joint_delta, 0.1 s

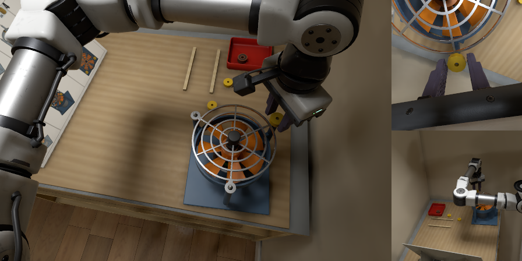R joints 0 93 82 110 85 96 133, 505 -382 189, 0 0 -100, 89 45 0, 32. Torso joints 667. Base. Camera 274 -255 605, 44 7 -90, 2 -100 -6

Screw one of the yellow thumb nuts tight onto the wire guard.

R500500500500500500506513 B500500500
